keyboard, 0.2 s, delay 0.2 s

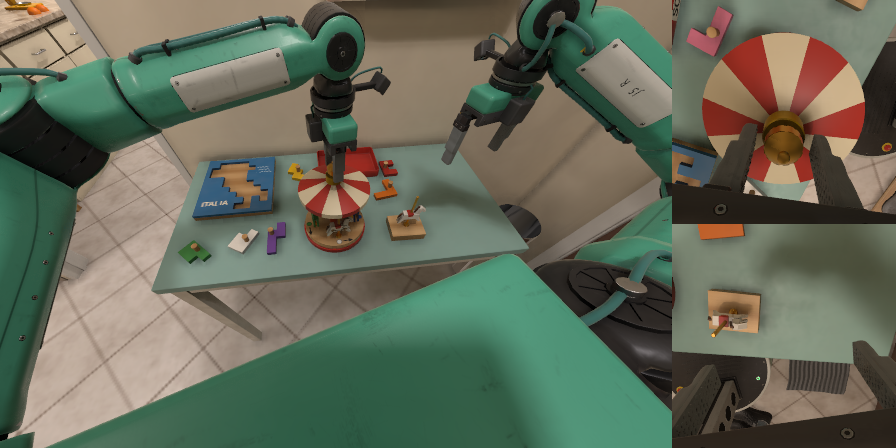R 277 278 391, 0 100 0, 93 0 37, 110. L -4 305 369, 1 100 0, 31 0 -95, 44. Camera 517, 0 81 59, 100 0 0

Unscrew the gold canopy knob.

L> x4
